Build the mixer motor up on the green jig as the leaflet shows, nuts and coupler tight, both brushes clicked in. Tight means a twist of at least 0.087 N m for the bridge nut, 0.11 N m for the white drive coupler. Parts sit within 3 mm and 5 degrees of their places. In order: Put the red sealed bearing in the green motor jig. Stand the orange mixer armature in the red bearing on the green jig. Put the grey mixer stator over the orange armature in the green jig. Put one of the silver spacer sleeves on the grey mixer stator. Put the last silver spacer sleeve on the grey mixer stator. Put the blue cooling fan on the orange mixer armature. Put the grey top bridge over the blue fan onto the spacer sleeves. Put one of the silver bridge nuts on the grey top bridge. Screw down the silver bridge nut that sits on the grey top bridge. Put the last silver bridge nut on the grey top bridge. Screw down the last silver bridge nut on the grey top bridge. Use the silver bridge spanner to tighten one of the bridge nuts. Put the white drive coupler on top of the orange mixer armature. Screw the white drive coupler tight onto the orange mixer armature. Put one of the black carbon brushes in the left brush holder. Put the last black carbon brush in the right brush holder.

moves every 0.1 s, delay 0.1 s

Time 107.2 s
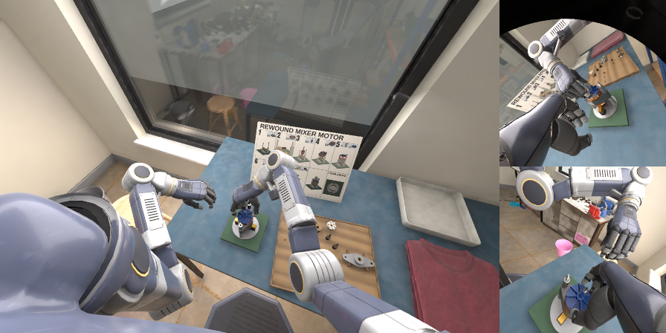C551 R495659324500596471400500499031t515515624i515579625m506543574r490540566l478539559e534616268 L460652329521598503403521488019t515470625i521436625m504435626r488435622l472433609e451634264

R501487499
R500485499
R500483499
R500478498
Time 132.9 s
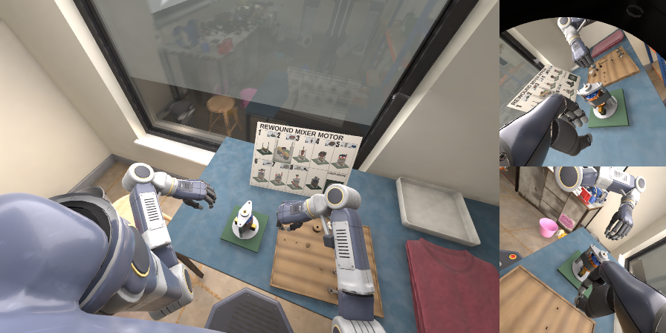C551 R528657312501600499402501518000t515537624i516557625m506544565r490542557l478541552e555632239 L459652330520598503403521488019t515470625i521436625m504435626r488435622l472433609e451634264

R463481526501497500500
R463482525501497500500e489487534
R465484523500498501500
R469487522500498501500
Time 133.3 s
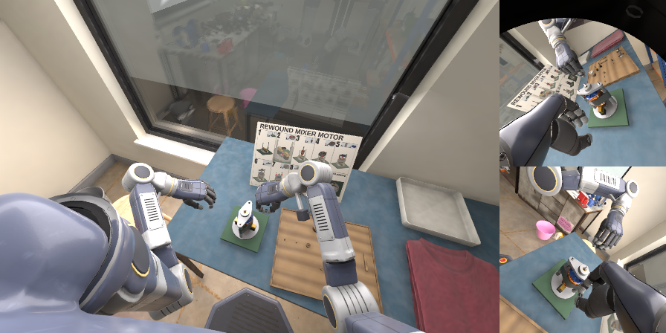C551 R512649324501600499401501514000t515537624i516557625m506544565r490542557l478541552e552627254 L459652329520598503403521488019t515470625i521436625m504435626r488435622l472433609e451634264

R473491519501498500500
R479496515
R486503510501499501500
R492508505
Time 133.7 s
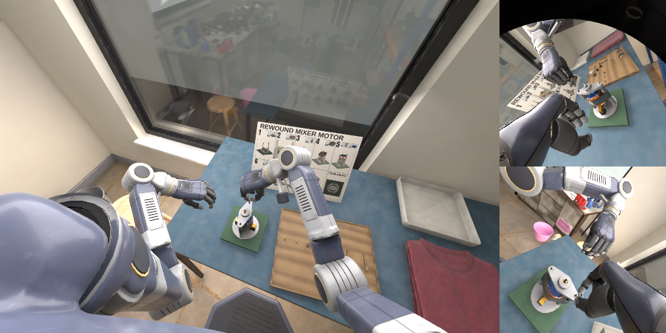C551 R501646333501600499401501512000t515537624i516557625m506544565r490542557l478541552e548621264 L460652329521598503403521488019t515470625i521436625m504435626r488435622l472433609e451634264

R497509502
R500506500
R501503498
hold
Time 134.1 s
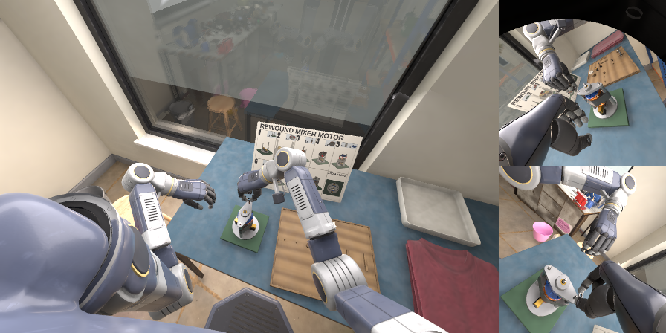C551 R499650334500600500401500511000t515537624i516557625m506544565r490542557l478541552e547620265 L459652329521598503403521488019t515470625i521436625m504435626r488435622l472433609e451634264

hold
R501501499
R502503499
hold
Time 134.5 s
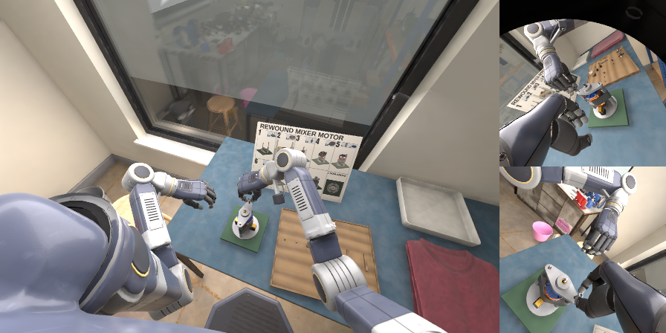C551 R499651334500600500401500511000t515537624i516557625m506544565r490542557l478541552e547621265 L460652329521598503403521488019t515470625i521436625m504435626r488435622l472433609e451634264

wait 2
R500500498
hold
R500501497
R501503497
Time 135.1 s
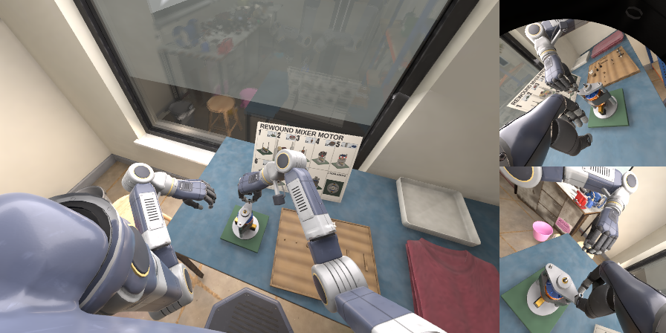C551 R499651334500600500401500511000t515537624i516557625m506544565r490542557l478541552e547621265 L459652329521598503403521488019t515470625i521436625m504435626r488435622l472433609e451634264

R501503498
R501503498
R500502498
R500502499
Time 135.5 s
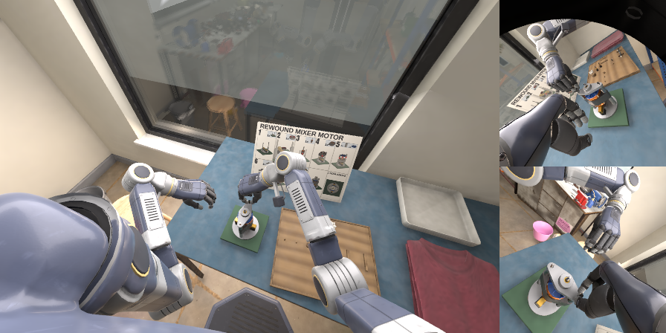C551 R499653333500600500401500511000t515537624i516557625m506544565r490542557l478541552e547621264 L459652329521598503403521488019t515470625i521436625m504435626r488435622l472433609e451634264

R501502499
hold
R501500498500500499500
hold
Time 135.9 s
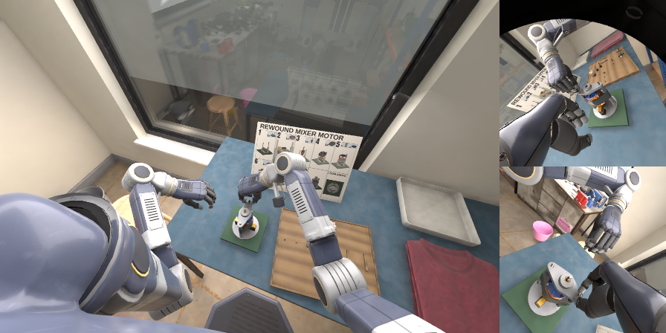C551 R499653334500600500401500511000t515537624i516558625m506544565r490542557l478541552e547621264 L460652329521598503403521488019t515470625i521436625m504435626r488435622l472433609e451634264

R501499499500500500500
hold
hold
hold
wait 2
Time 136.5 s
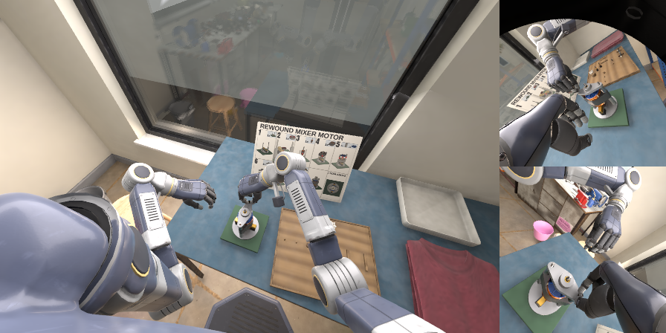C551 R499653334500600500401500511000t515537624i516558625m506544565r490542557l478541552e547621264 L460652329521598503403521488019t515470625i521436625m504435626r488435622l472433609e451634264

Rt501505499i500495499
Rt500501500i500499500
Rt500499500i500501500
Rt500498500i500502500
Rt500497500i500503500
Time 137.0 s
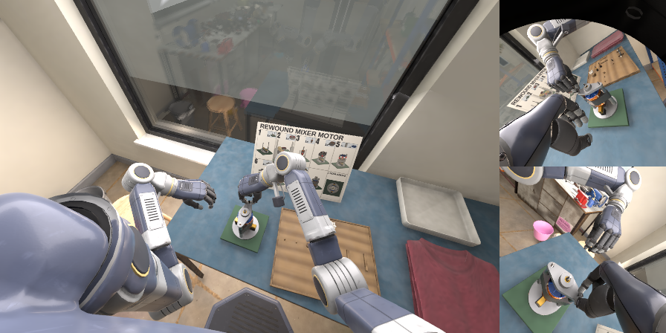C551 R499653334500600500401500511000t515536625i516559626m506544564r490542557l478541552e547621264 L459652329521598503403521488019t515470625i521436625m504435626r488435622l472433609e451634264

Rt500496500i499504500
R500500498
Ri499504500
hold
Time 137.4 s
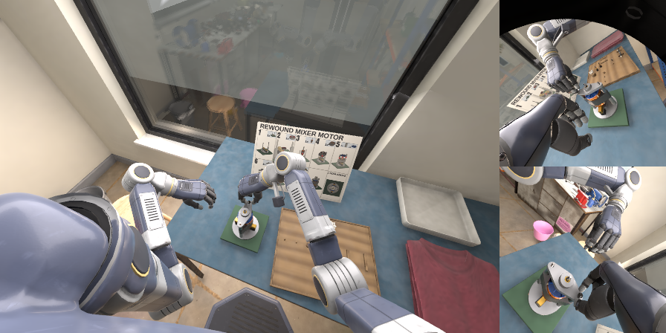C551 R499653333500600500401500511006t515532624i515562625m506544564r490542557l478541552e547621264 L459652329521598503403521488019t515470625i521436625m504435626r488435622l472433609e451634264

Ri500503500
Rt500498500i501500500m500499503r500499502l500499502
R501499499i500499500m500499505r500499504l500499503
Rm500500504l500499503
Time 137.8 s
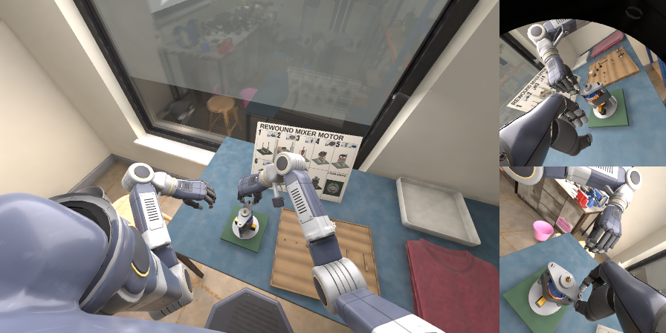C551 R499653333500600500401500511008t515532624i515565625m506544565r490542557l478541552e547621264 L459652329521598503403521488019t515470625i521436625m504435626r488435622l472433609e451634264

Rm500500502l501498503
Rm500500502r500500502l501498503
Ri500501500
Rt500494501i499507501m500500502
Rt500481502i499521502m500500502r500500501l500500501
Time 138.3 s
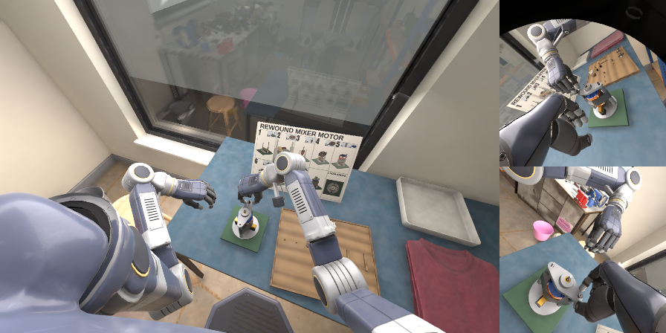C551 R499653333500600500401500511009t515530624i515564625m507543570r490541562l479538557e547621264 L459652329521598503403521488019t515470625i521436625m504435626r488435622l472433609e451634264

Rt501470501i499533500m500500502r500500502l500500501
Rt501467499i500533497m500500502
Rt500474497i501522496m500500503r500500502l500500501
Rt500485497r500500502l500501501
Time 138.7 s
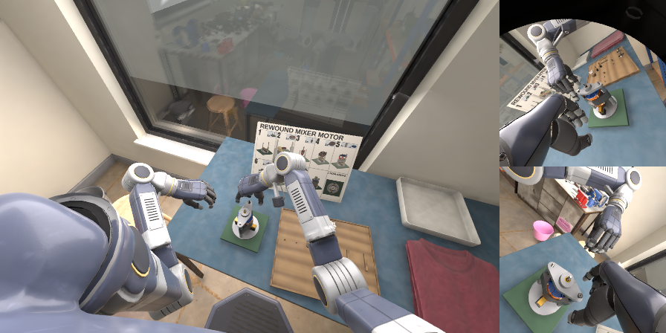C551 R499653333500600500401500511051t515503626i514596626m507543572r490541564l479538558e547621264 L459652329521598503403521488019t515470625i521436625m504435626r488435622l472433609e451634264

hold
Rl500501501
Rt500504501i500492502
R500498499t500511501i500484500
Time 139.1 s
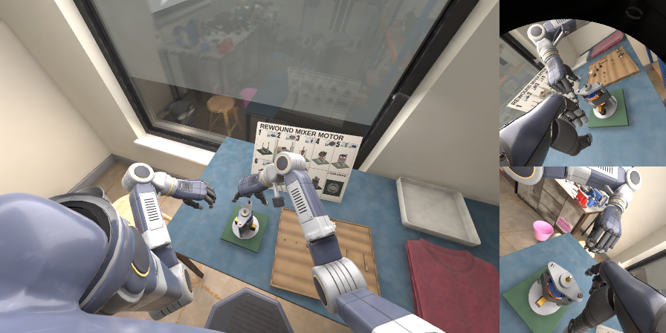C551 R499653333500600500401500511071t515488623i515605624m507543574r490541566l479539559e547621264 L459652329521598503403521488019t515470625i521436625m504435626r488435622l472433609e451634264

Rt500511501i500484498
Rt500512499i500488493
R501499498t500510494i501487483
Rt500512487i501489485
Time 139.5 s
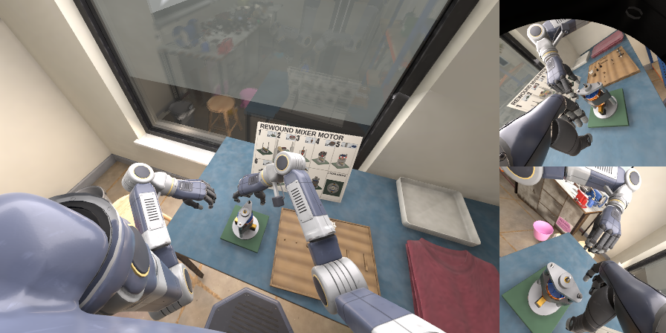C551 R499653333500600500401500511047t515502624i515586620m507543574r490541566l479539560e547621264 L459652329521598503403521488019t515470625i521436625m504435626r488435622l472433609e451634264

Rt500511484i501490490
R500502499t501510487i501491497
R500506500t501512493i501488500
R500508500t501510497i500495500
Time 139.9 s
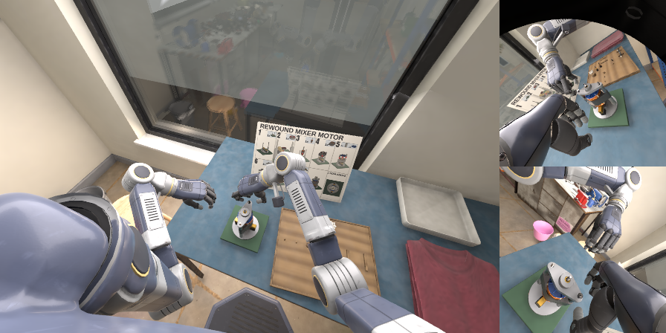C551 R499654334500600500401500511026t516516608i517572608m507543574r490541566l479539560e547621264 L459652329521598503403521488019t515470625i521436625m504435626r488435622l472433609e451634264

R500508500t501512499i500495500
R501506500t500499499i500499499m500500499
R501505500t500496500i501497500m499500500
Rt500499500i500498500
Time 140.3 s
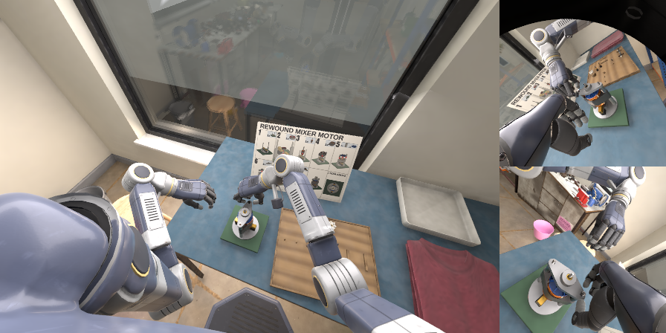C551 R499657334500600500401501511014t517525606i517566607m507543574r490541566l479539560e547621264 L459652329521598503403521488019t515470625i521436625m504435626r488435622l472433609e451634264

hold
hold
Rt501505500
Rt500501500i500498500
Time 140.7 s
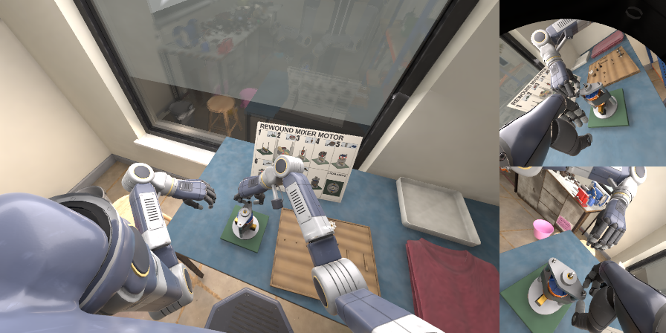C551 R499658334500600500401500511013t517526606i518564608m506543574r490541566l479539560e547622264 L459652329521598503403521488019t515470625i521436625m504435626r488435622l472433609e451634264

R501499500t500502500i500499500
Ri500498499
Rt501504499i501497498m501500498r500500498l500500498
R500499499t500502500i500501500m500501500r500499500l501500500
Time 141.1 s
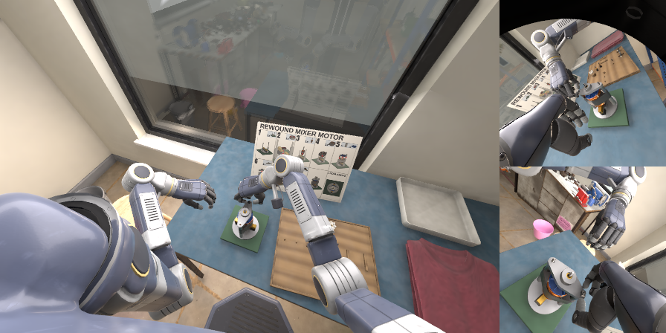C551 R499658335500600500401500511010t517528606i518563607m506543574r490541566l479539560e547621264 L459652329521598503403521488019t515470625i521436625m504435626r488435622l472433609e451634264

hold
Rr500500501l500500501
R501499499t500502500i500497500m500500501
Rt500504500i500495500
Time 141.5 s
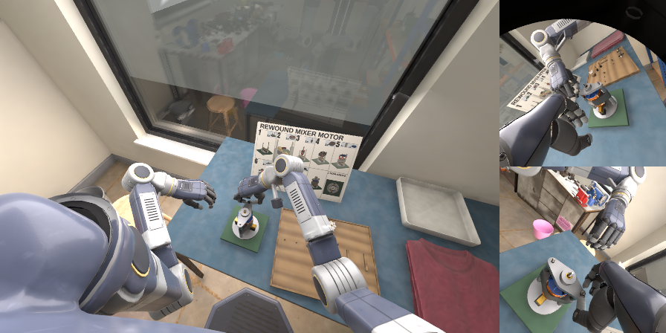C551 R499658335500600500401500511009t517530606i518564608m506544574r490540566l479539559e547621264 L459652329521598503403521488019t515470625i521436625m504435626r488435622l472433609e451634264

Rt500504500
Rt500504500i500495500
Rt500502500i500495500
Ri500495500
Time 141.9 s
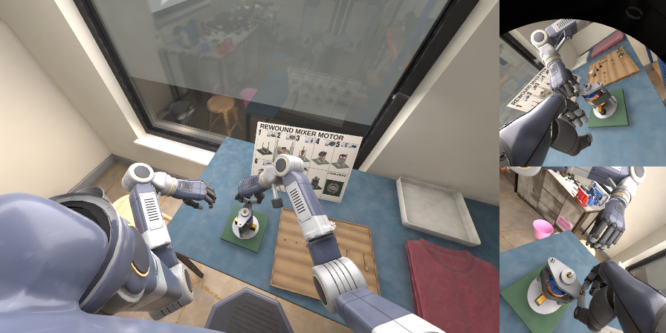C551 R499657335500600500401500511002t517535606i518559608m506544574r490540566l479539559e547621264 L459652329521598503403521488019t515470625i521436625m504435626r488435622l472433609e451634264

Ri500500499
Rt501500499i501498498m500500499
Rt501502498i501496497m500500497r500500497l500500497
Rl501500497
Rt500502499i500495498m500500497
Rm500500497r500500497l501501498
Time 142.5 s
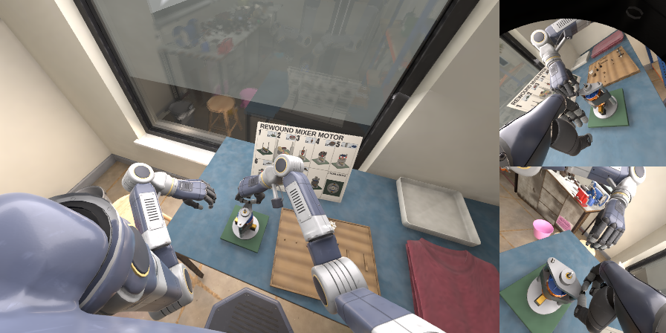C551 R499657335500600500401500511000t518535605i519557607m506544572r490540564l479539557e547621264 L460652329521598503403521488019t515470625i521436625m504435626r488435622l472433609e451634264

Ri501496499m500500497l500500498
Rt500501500m500500497r500500497l500500498
Rm500500497r500501498l500500498
Rt500502499m500500497
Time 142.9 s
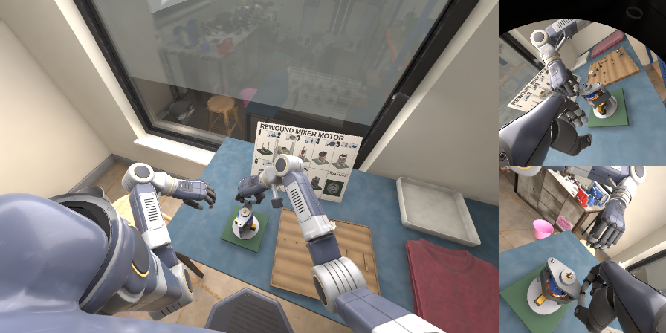C551 R499657335501600500401501511000t518535606i519557608m506544568r490540560l479540555e547621264 L460652329521598503403521488019t515470625i521436625m504435626r488435622l472433609e451634264

Ri500496498r499501498
Rm500501498l500501499
Rr499501498
R501500499500500501500l500501499
Rr500501499
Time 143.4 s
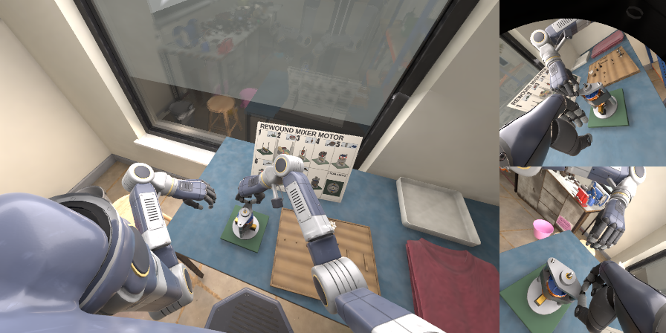C551 R499657335501600500401501511000t518536605i518557608m506544565r490541558l479541553e547621264 L460652329521598503403521488019t515470625i521436625m504435626r488435622l472433609e451634264

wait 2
Ri500498499m500500501r500500501l500500501
Rt500498500i500504500m500500502r500499502l500500502
Ri501505500m500500503r500499503
Rt496498500i504503500m500500503l501499502
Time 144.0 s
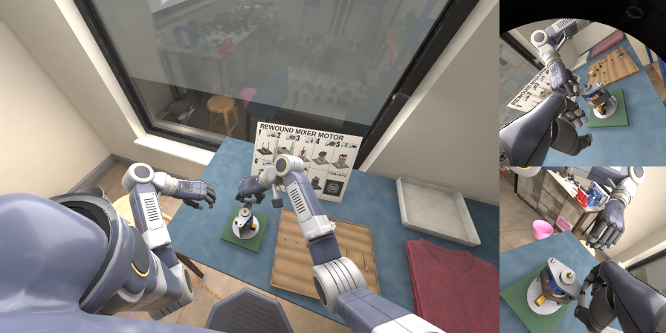C551 R499657335500600500401500511002t518535605i518559608m506545566r490542559l478541554e547621264 L460652329521598503403521488019t515470625i521436625m504435626r488435622l472433609e451634264

Rt492500500i507500500m500500503r500500502l501499502
R500499498t490502500i509496500r500500502
Rt493503500i506496500m500500502
Rt498504500i502495500l500500501
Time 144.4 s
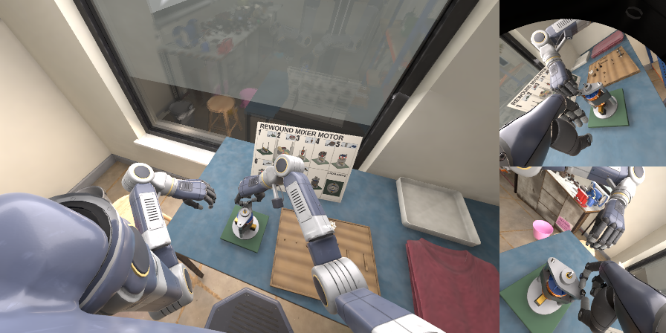C551 R499658335500600500401500511002t509535605i527559608m506545569r490541562l479540556e547621264 L459652329521598503403521488019t515470625i521436625m504435626r488435622l472433609e451634264

Rt503506499i497494498r500500501l500500501
Rt505507499i495493498m500500501
Rt505504499r500500501l500500501
hold
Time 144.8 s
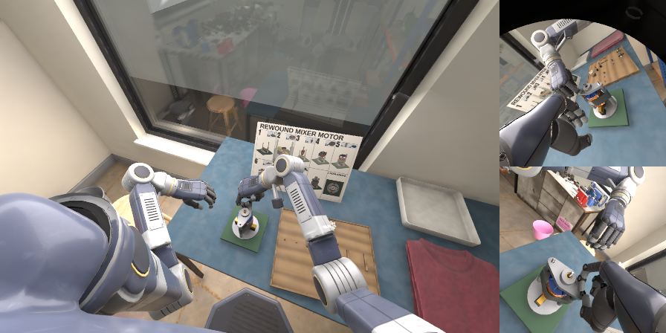C551 R499657335500600500401500511000t510539605i525554608m506545571r490541563l478540557e547621264 L459652329521598503403521488019t515470625i521436625m504435626r488435622l472433609e451634264

Rt505502498
Rt505502498i497497498
Rt506503498i496497498m500500501
Rt506503498i496497498r500500501
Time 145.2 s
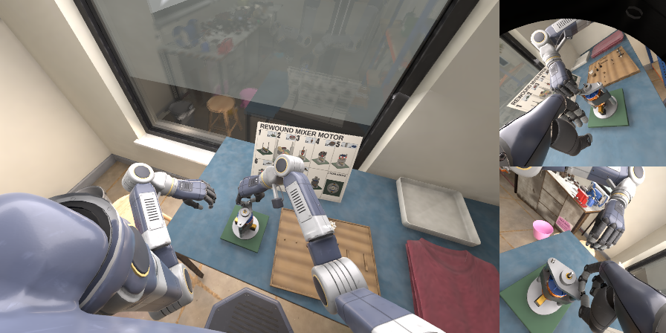C551 R499657335500600500401500511000t512538606i524554608m506545571r490541563l478540557e547621264 L460652329521598503403521488019t515470625i521436625m504435626r488435622l472433609e451634264

Rt506504498i497497498
Rt505504497i498496497
Rt504504497
Rt502499499i499501499
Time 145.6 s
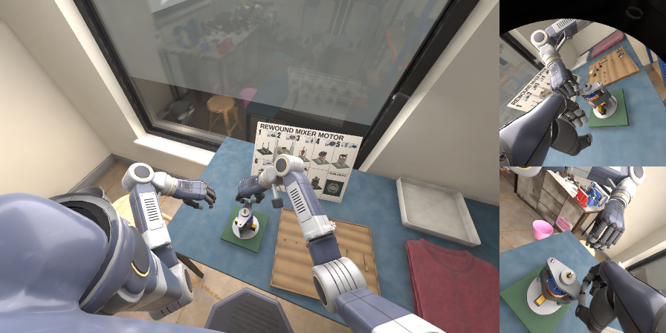C551 R499658335500600500401500511000t517536606i519556608m506545572r490541564l478540557e547621264 L460652329521598503403521488019t515470625i521436625m504435626r488435622l472433609e451634264

Rt501498500i499504500
Rt501497500i499505500
Rt498497500i502503500
Rt494499500i506500500
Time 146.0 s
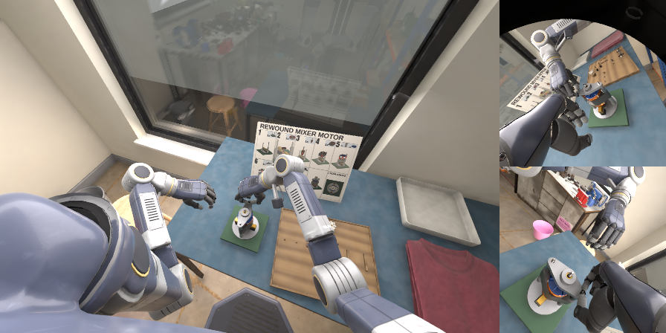C551 R499658335500600500401500511003t518534605i518561608m506545572r490541564l478540557e547621264 L460652329521598503403521488019t515470625i521436625m504435626r488435622l472433609e451634264

Rt490501501i509497500
Rt490503501i508496500
Rt495504500i504496499
Rt500505499i499494499
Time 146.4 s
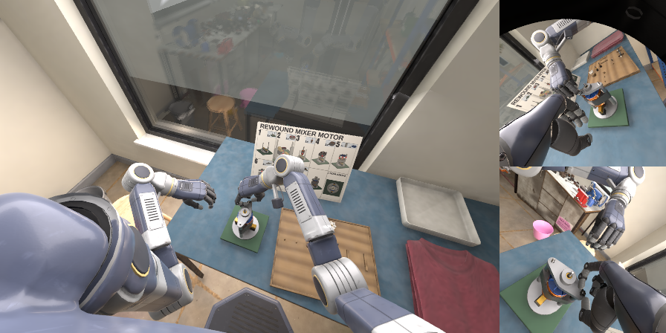C551 R499658335500600500401500511001t508535606i528558608m506545572r490541564l478540557e547621264 L459652329521598503403521488019t515470625i521436625m504435626r488435622l472433609e451634264

Rt505507498i496493498
Rt506505499i496494498
hold
Ri497497498
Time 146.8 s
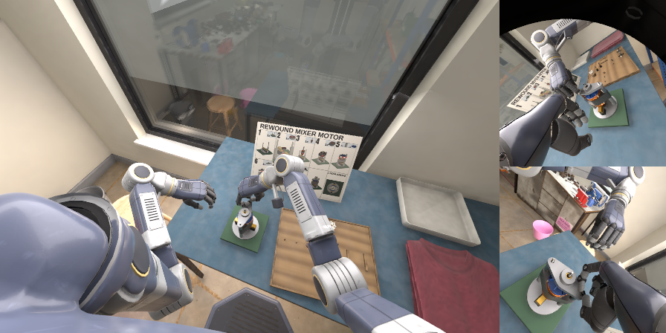C551 R499657335500600500401500511000t510539606i526553608m506545572r490541564l478540557e547621264 L459652329521598503403521488019t515470625i521436625m504435626r488435622l472433609e451634264

Rt505503498
Rt505502498i496497498
Rt506502498i496497498
Rt506503498i496497498
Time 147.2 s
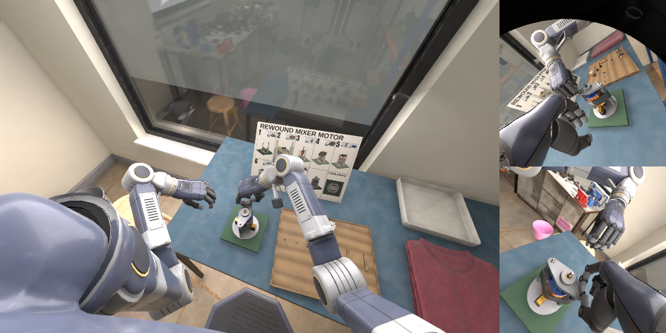C551 R499657335500600500401500511000t512538606i523555608m506545572r490541564l478540557e547621264 L460652329521598503403521488019t515470625i521436625m504435626r488435622l472433609e451634264

Rt506504497
Rt505504497
Rt503499499i499501500
Rt502498500i499503500
